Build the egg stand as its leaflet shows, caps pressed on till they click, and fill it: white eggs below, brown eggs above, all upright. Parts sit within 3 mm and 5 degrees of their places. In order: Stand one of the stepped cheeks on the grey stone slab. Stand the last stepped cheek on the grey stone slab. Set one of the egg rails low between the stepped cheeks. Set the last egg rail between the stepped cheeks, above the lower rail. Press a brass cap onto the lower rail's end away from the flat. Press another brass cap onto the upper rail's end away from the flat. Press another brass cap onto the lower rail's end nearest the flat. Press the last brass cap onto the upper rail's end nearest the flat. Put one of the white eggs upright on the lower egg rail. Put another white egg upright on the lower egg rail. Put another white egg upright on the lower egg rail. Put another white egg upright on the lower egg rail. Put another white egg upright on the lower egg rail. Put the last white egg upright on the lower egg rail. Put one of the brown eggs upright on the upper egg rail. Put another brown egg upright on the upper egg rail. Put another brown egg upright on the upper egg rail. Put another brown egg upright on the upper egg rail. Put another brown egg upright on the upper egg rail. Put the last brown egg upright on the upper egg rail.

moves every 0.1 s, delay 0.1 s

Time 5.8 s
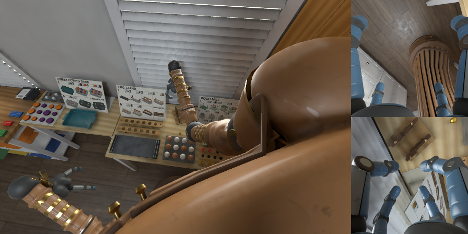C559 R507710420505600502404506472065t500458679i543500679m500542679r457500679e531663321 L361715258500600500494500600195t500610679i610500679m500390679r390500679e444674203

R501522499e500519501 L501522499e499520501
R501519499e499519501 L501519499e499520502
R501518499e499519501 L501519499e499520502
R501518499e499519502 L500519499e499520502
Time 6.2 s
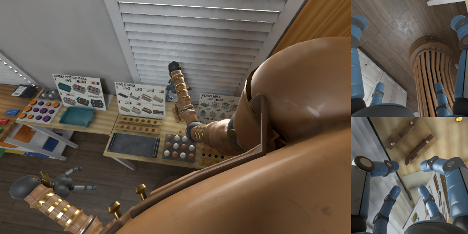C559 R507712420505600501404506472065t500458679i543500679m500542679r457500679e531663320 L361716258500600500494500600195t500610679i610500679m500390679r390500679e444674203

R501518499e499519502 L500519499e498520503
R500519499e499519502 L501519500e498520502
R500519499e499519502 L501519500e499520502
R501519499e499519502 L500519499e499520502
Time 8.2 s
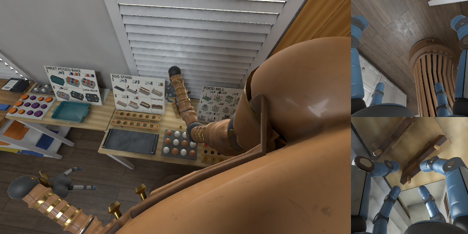C559 R507724421505600501404505472065t500458679i543500679m500542679r457500679e531664320 L361714258500600500494500600195t500610679i610500679m500390679r390500679e444674203

R501511498
R501505499
hold
hold
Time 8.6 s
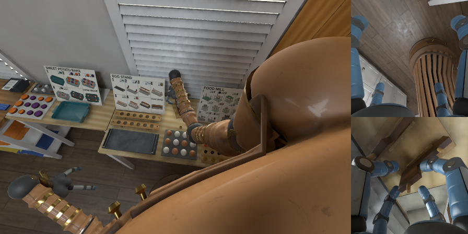C559 R507729420505600501404505472065t500458679i543500679m500542679r457500679e532664319 L361714258500600500494500600195t500610679i610500679m500390679r390500679e444674203

hold
Rt500503500i496500500m500496500r504500500
Rt500504500i495500500m500495500r505500500
Rt500504500i495500500m500495500r505500500
Rt500504500i495500500m500495500r505500500
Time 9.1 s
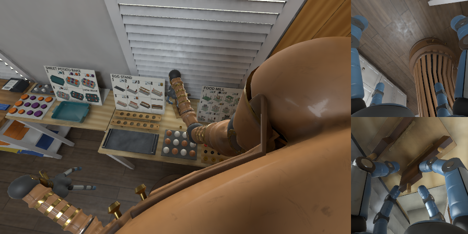C559 R507729420505600501404505472060t500460679i540500679m500540679r460500679e532664319 L361714258500600500494500600195t500610679i610500679m500390679r390500679e444674203

Rt500504500i495500500m500495500r505500500
Rt500504500i499500500m500495500r505500500
Rt500504500m500495500r500500499
Rt500504500i500500499m500495500r500500499
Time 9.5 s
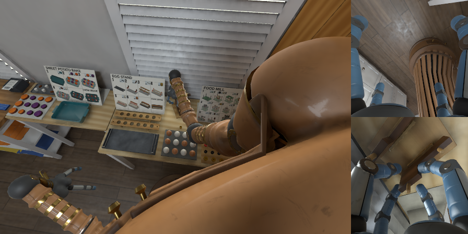C559 R507729420505600501404505472049t500465679i537500680m500534679r464500680e532664319 L361714258500600500494500600195t500610679i610500679m500390679r390500679e444674203

Rt500504500m500495500
Rt500504501m500495500
Rt500504500m500495500
Rt500505500m500495500
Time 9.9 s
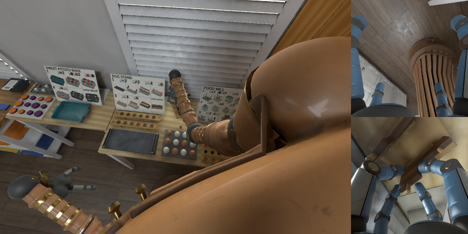C559 R507729420505600501404505472038t500470679i538500679m500528679r463500679e532664319 L361714258500600500494500600195t500610679i610500679m500390679r390500679e444674203

Rt500506500m500494500
Rt500505500m500494500
Rt500505500m500494500
Rt500505500m500494500
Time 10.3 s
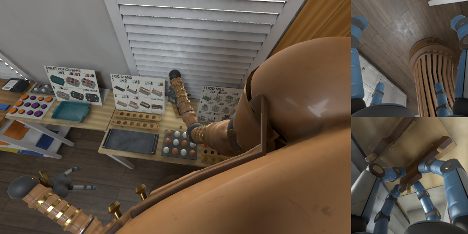C559 R507729420505600501404505472025t500477679i538500679m500522679r463500679e532664319 L361714258500600500494500600195t500610679i610500679m500390679r390500679e444674203

Rt500505500m500494500
Rt500506500m500494499
Rt500506500m500493499
Rt500506500m500494499
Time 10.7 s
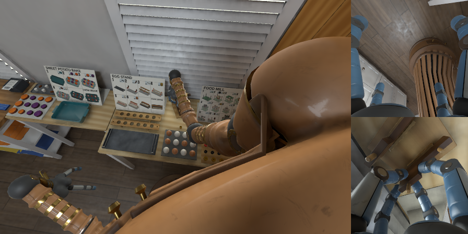C559 R507729420505600501404505472012t500483679i538500679m500515680r463500679e532664319 L361714258500600500494500600195t500610679i610500679m500390679r390500679e444674203

Rt500502499i498500499m500497498r502500499
Rt500508494i487500495m500487492r513500495
Rt500515490i478500490m500478485r522500490
Rt500518489i474500488m500473482r526500488
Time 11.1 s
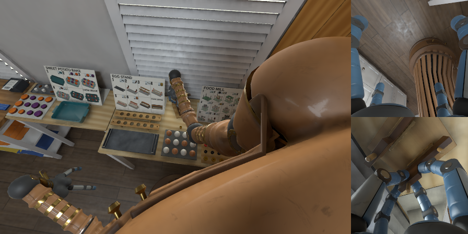C559 R507729420505600501404505472008t500486679i537500678m500513679r464500678e532664319 L361714258500600500494500600195t500610679i610500679m500390679r390500679e444674203

R500495499
R500485498
R500475497501500500500
R497472492
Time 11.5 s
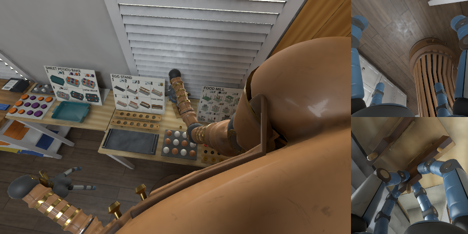C559 R507727420505600502404505472006t500487678i536500678m500512679r465500678e532664319 L361714258500600500494500600195t500610679i610500679m500390679r390500679e444674203

R492473484501501500500
R485479471501502501500
R479485459500504501500
R476490453500506501500
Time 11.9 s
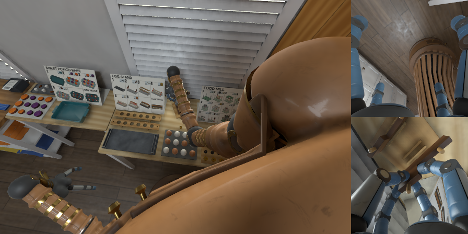C559 R503715413504600504404505474006t500487678i536500678m500512679r465500678e532666313 L361714258500600500494500600195t500610679i610500679m500390679r390500679e444674203

R476493450501508501500
R476496450501510501500
R475498451500510501500
R476500451499510502500
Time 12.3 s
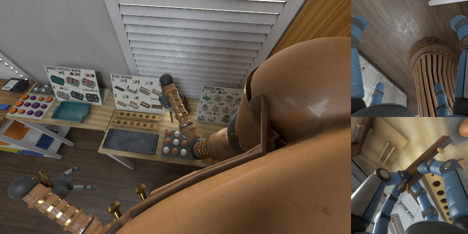C559 R492712393503600506401504486006t500487678i536500678m500512679r465500678e535671299 L361714258500600500494500600195t500610679i610500679m500390679r390500679e444674203

R477501450499510502500
R477501450499510502500
R477502451499509502500
R476504451499509502500
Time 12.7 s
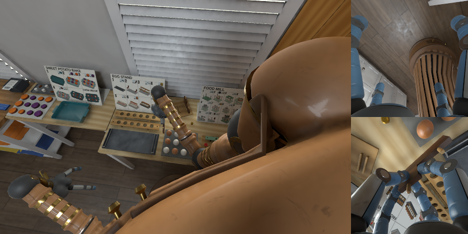C559 R481712371502600506400502502006t500487678i536500678m500512679r465500678e539673287 L361714258500600500494500600195t500610679i610500679m500390679r390500679e444674204

R475507453498508501500
R476511456497505500500
R479515463496503499500
R487518476496501497500
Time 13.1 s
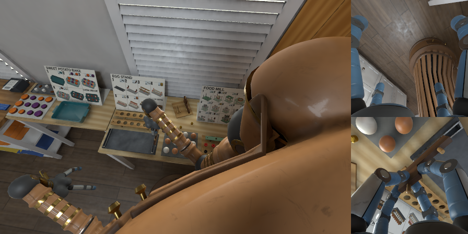C559 R470715351501600504401501513006t500487678i536500678m500512679r465500678e542674280 L361714258500600500494500600195t500610679i610500679m500390679r390500679e444674204

R494517488496500497500
R498509495
R501502498
hold
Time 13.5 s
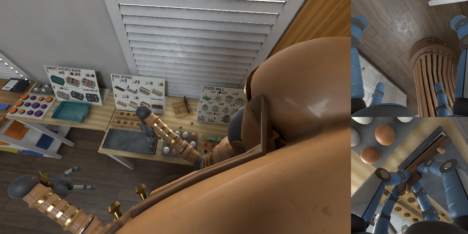C559 R466722344505600500401505514006t500487678i536500678m500512679r465500678e541674280 L361714258500600500494500600195t500610679i610500679m500390679r390500679e444674204

hold
hold
hold
R501500501
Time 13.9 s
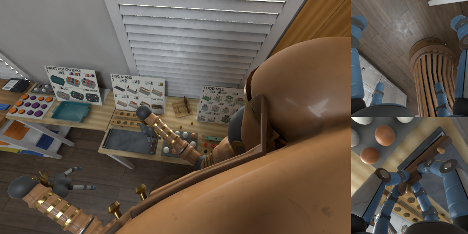C559 R466722344505600500401505514006t500487678i536500678m500512679r465500678e541674279 L361714258500600500494500600195t500610679i610500679m500390679r390500679e444674204

hold
hold
R501498498502500501500
R502497497504499502500
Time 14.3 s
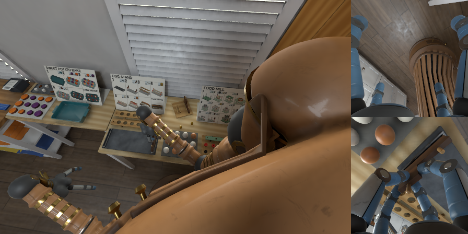C559 R466722344505600500401505514006t500487678i536500678m500512679r465500678e541674279 L361714258500600500494500600195t500610679i610500679m500390679r390500679e444674204

R502498498504499501500
hold
R501503500
R501507500t500516490i475501489m500473482r524501489
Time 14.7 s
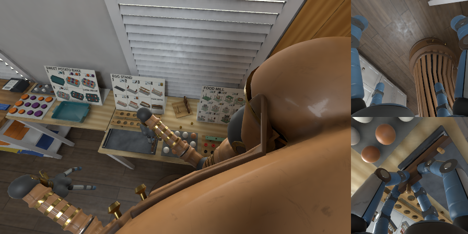C559 R466721344503600504401503513006t500487678i536500678m500512679r465500678e543674277 L361714259500600500494500600195t500610679i610500679m500390679r390500679e444674204

R501506500
hold
hold
hold
R501499497
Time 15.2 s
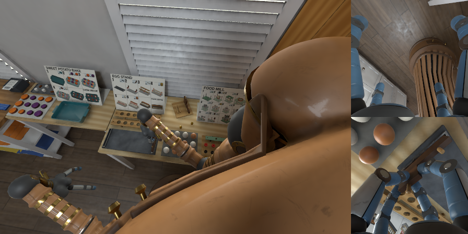C559 R466724344504600504401503513006t500487678i536500678m500512679r465500678e543674277 L361714258500600500494500600195t500610679i610500679m500390679r390500679e444674204

R501500495
R502503498498500501500
R502506502496500501500
R502510503496500501500
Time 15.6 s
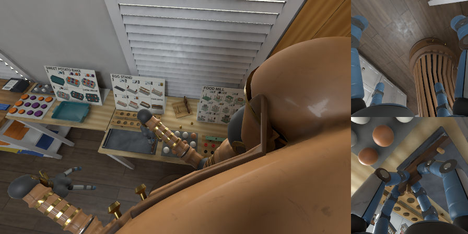C559 R466724343503600503401503513006t500487678i535500678m500512679r465500678e544674277 L361714258500600500494500600195t500610679i610500679m500390679r390500679e444674204

R501510502497500501500
R501506500
R501501500
hold
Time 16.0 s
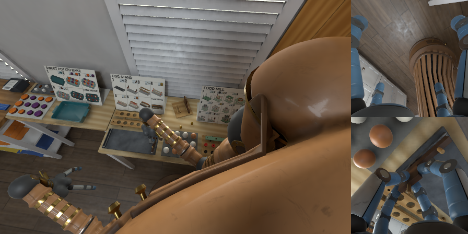C559 R467728344502600499401502513006t500487678i536500678m500512679r465500678e543674278 L361714258500600500494500600195t500610679i610500679m500390679r390500679e444674204

hold
Rt500512493i481501492m500479486r519501492
Rt500504498i493500498m500493496r507500498
R501500499t500499500i501500500m500501500r499500500
Rt500499500i501500500m500501500r499500500
Rt500498500i501500500m500501500r499500500
Ri502500500m500502500r498500500
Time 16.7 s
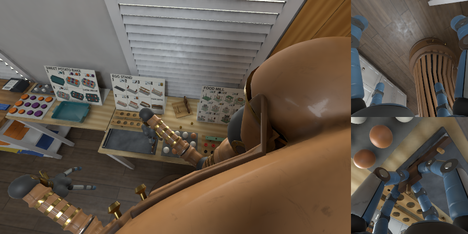C559 R467728344502600499401502513010t500485679i538500678m500515679r463500678e543674278 L361714258500600500494500600195t500610679i610500679m500390679r390500679e444674204

Rt500493500i506500500m500507500r495500500
Rt500482500i512500500m500519499r487500500
R501492500t500478500i516500500m500524500r484500500
R501480500t500481500i514500500m500521500r486500500
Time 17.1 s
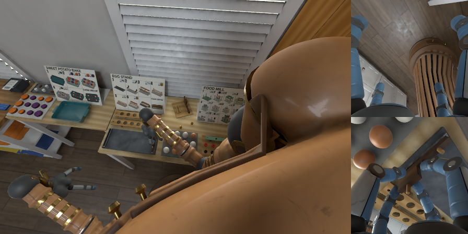C559 R467727344502600499401502513034t500472679i546500679m500525678r455500678e543674277 L361714258500600500494500600195t500610679i610500679m500390679r390500679e444674204

R505471506501500502500i507500500r493500500
R511466514503501504500i501500500r499500500
R520471524504503504500i497500500r502500500
R528482535503507502500i496500500r504500500
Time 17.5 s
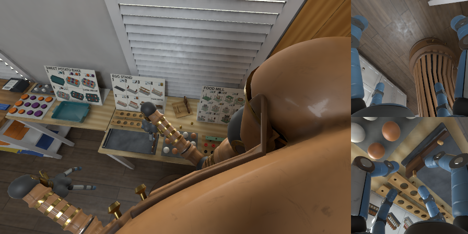C559 R470715348498600502401497514064t500458679i555500679m500542679r445500678e543674278 L361714258501600500494500600195t500610679i610500679m500390679r390500679e444674204

R532491541501513501500i496500500r505500500
R531494543500518501500i496500500r505500500
R530497543500521500500i495500500r505500500
R530499542500522500500i495500500r504500500
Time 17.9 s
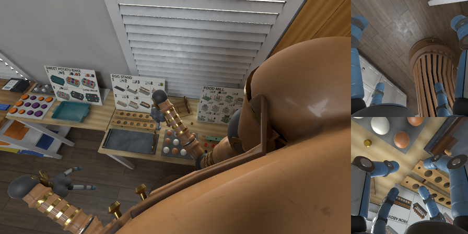C559 R483711366496600504407495535065t500458679i550500679m500542679r451500678e542674282 L361714258500600500494500600195t500610679i610500679m500390679r390500679e444674204

R531498542500523500500i495500500r504500500
R532498541500523500500i495500500r505500500
R532499541499522500500
R531500542499522499500
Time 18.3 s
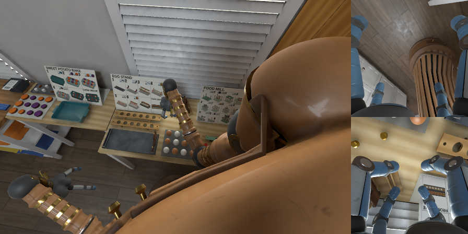C559 R496710385497600503425496565065t500458679i544500679m500542679r456500678e539673291 L361714258500600500494500600195t500610679i610500679m500390679r390500679e444674204

R531501543500522499500
R532501543500523500500
R532501543500522500500
R531501542500520499500
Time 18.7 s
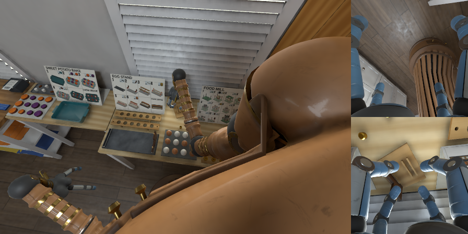C559 R510711404499600502452498588065t500458679i543500678m500542679r458500678e536670304 L361714258500600500494500600195t500610679i610500679m500390679r390500679e444674203

R529503540500516499500
R528506539500511499500
R524508531500506499500
R517510521
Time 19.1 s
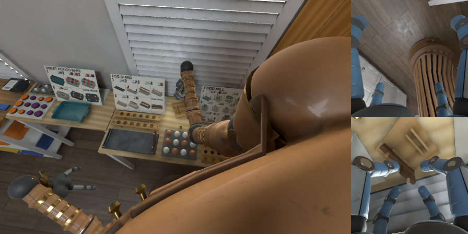C559 R523714422500600500472500596065t500458679i543500678m500542679r458500678e534665319 L361714258500600500494500600195t500610679i610500679m500390679r390500679e444674203

R509508511
R503503503501500500500
R501500500m498504500
Rm497504500
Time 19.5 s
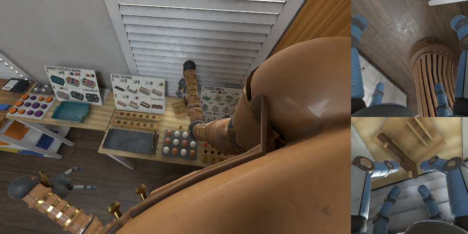C559 R527717426500600500472500596063t500458679i543500678m502540678r458500678e534663323 L361714258500600500494500600195t500610679i610500679m500390679r390500679e444674204

Rm497504501
R500505501m497505501
R500513501m496506501
R500520501m496506501
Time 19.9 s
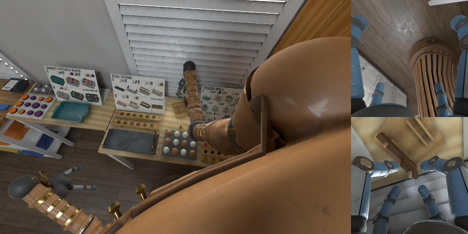C559 R527718426500600501472499596063t500458679i543500678m502540678r458500678e534663323 L361714258500600500494500600195t500610679i610500679m500390679r390500679e444674204

R500523501
R500521501m497506501
R500517501m497506501
R500511501m497506501
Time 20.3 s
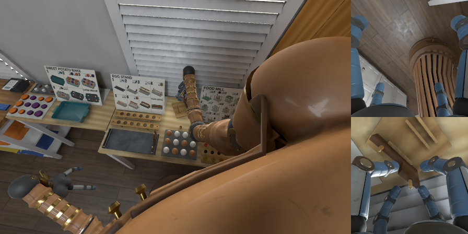C559 R526727426500600502472498596064t500458679i543500678m500541679r458500678e535664322 L361714258500600500494500600195t500610679i610500679m500390679r390500679e444674204

Rm497507501
hold
hold
Rt500503500i498500500m499499500r502500500
Rt500504500i496500500m500495500r504500500
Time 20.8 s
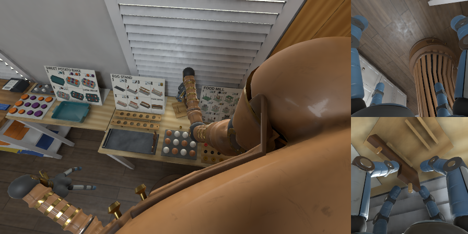C559 R526729426500600502472498596065t500458679i543500678m500542679r458500678e535664321 L361714258500600500494500600195t500610679i610500679m500390679r390500679e444674204

Rt500504500
Rt500504500i496500500m500495500r504500500
Rt500504500i496500500m499495500r504500500
Rt500499500i496500500m499500500r504500500
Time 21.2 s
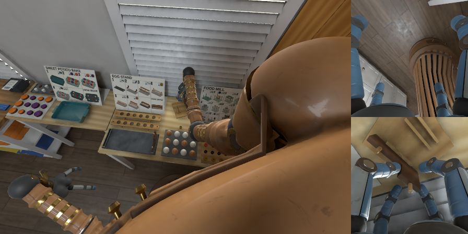C559 R526729426500600501473499596054t500462679i538500678m501536679r462500678e535663322 L361714258500600500494500600195t500610679i610500679m500390679r390500679e444674203

R500497498i496500501r504500501
R500487498i496500500r504500500
R500476498i495500500r505500500
R497474497i494500500r505500500
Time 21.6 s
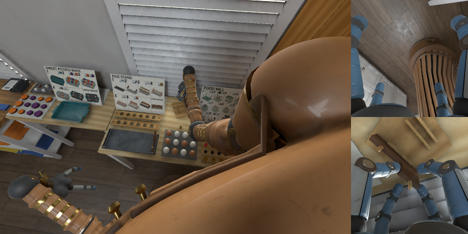C559 R526725426500600500473500596056t500461679i534500679m500537679r467500679e535663322 L361714258500600500494500600195t500610679i610500679m500390679r390500679e444674203

R492478492r505500500
R480484482i495500500r505500500
R468488473499501499500i494500500r505500500
R459492466499502499500i494500500r505500500
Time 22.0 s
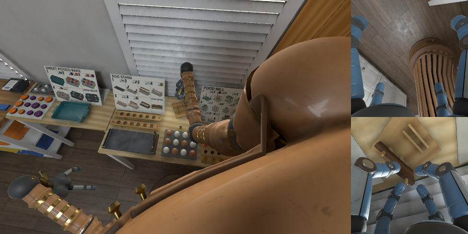C559 R520717421500600501473499596056t500461679i528500679m500537679r473500679e533664320 L361714258500600500494500600195t500610679i610500679m500390679r390500679e444674203

R453494462500503500500i494500500r505500500
R450498460500504501500i494500500r506500500
R450501461499504501500i494500500r506500500
R449501463499505500500i494500499r506500499
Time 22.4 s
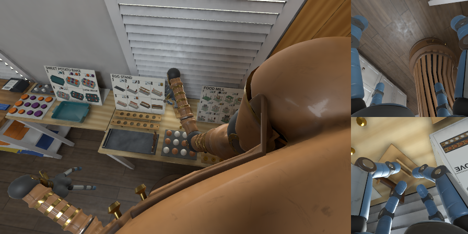C559 R499715405500600501478499598056t500461679i521500679m500537679r479500679e531668309 L361714258500600500494500600195t500610679i610500679m500390679r390500679e444674203

R448500465500506500500i494500499r506500499
R446501465500505501500i494500500r506500500
R445502466499505501500i495500500
R445501468499506501500i495500500r505500500
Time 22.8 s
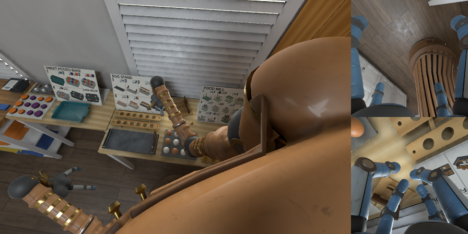C559 R475715390501600501486499599056t500461679i514500679m500537679r485500679e528669303 L361714258500600500494500600195t500610679i610500679m500390679r390500679e444674203

R444501470500506501500i494500500r506500500
R444502472500505501500i494500500r506500500
R444501475500505501500t500501500i498500499m500498500r502500499
R444501476500505501500t500509497i488500492m500487495r511500492
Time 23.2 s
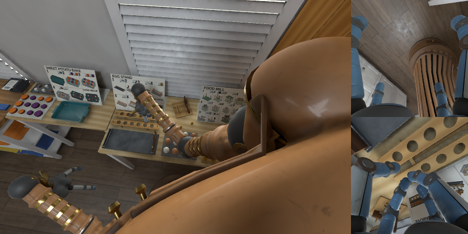C559 R450716377501600501495499600056t500461679i508500680m500537679r491500680e521668302 L361714258500600500494500600195t500610679i610500679m500390679r390500679e444674204

R444501476500506501500t500503500i497500499m500497500r503500499
R443501478500506501500t500503501m500497501
R441502480500505501500t500502501m500500502
R441502481500505501500t500504500i498500499m500496500r503500499
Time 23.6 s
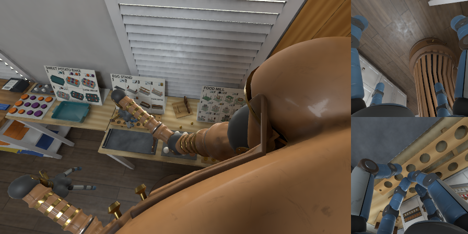C559 R424718368502600501504499600045t500466679i508500680m500531679r491500680e508663305 L361714258500600500494500600195t500610679i610500679m500390679r390500679e444674203

R442502482501505502500t500505500m500495500
R442502484501504502500t500504501m500495500
R442503485500503501500t500504500m500495500
R446502488500502502500t500505500m500495500
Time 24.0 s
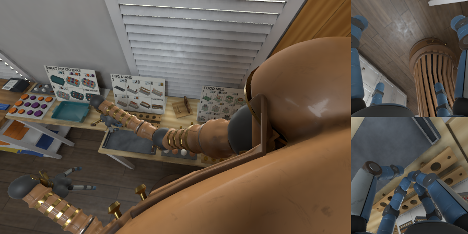C559 R398719360502600501512498599034t500472679i508500680m500526679r491500680e491653308 L361714258500600500494500600195t500610679i610500679m500390679r390500679e445674203

R454502492501501502500t500506500m500495500
R468502494t500505500m500495500
R480502496500500502500t500505500m500495500
R492501499t500505500m500495500
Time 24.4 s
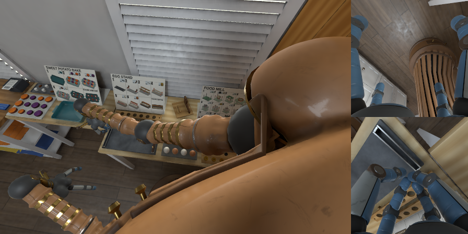C559 R380721356502600502513498599022t500478679i508500680m500520679r491500680e474638311 L361714258500600500494500600195t500610679i610500679m500390679r390500679e445674203

Rt500505500m500494500
R502499501t500505500m500494500
Rt500505500m500494500
Rt500506500m500493499
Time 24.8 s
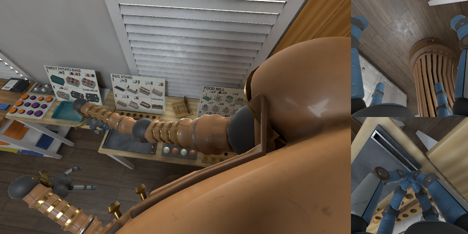C559 R378721356501600501513498599012t500484679i508500680m500515680r491500680e471636311 L361714258500600500494500600195t500610679i610500679m500390679r390500679e445674203

R504499500t500501500i507500499m500500499r494500499
R513499504t500494499i514500500m500506498r488500499
R525499510t500486500i520500501m500513498r483500499
R538499515t500484499i518500500m500517499r481500500
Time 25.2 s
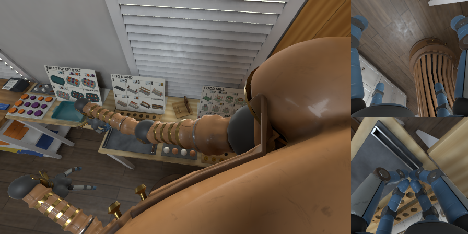C559 R382721358501600502513498599015t500482679i517500679m500517679r485500679e474638311 L361714258501600500494500600195t500610679i610500679m500390679r390500679e445674203

R549498517500498500500t500483499i517500499m500518500r481500500
R557498518500497500500t500484499i517500499m500518500r481500500
R561497517500496499500
R562497516500495499500
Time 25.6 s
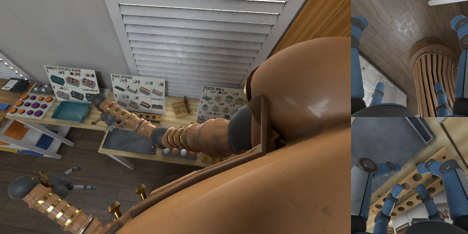C559 R403721365500600502510498599058t500460679i538500679m500538678r462500678e490652309 L361714258501600500494500600195t500610679i610500679m500390679r390500679e445674203

R561497515499495499500
R560497514499495499500
R560497513500495499500
R562498513500495499500
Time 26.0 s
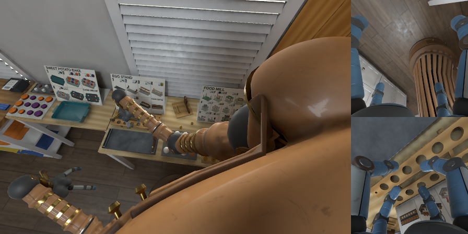C559 R429719371499600501502499600066t500457679i543500679m500542679r457500678e508663305 L361714258501600500494500600195t500610679i610500679m500390679r390500679e444674203

R563498513499495499500
R562497514499495499500
R562496515499494498500
R561497517500494498500
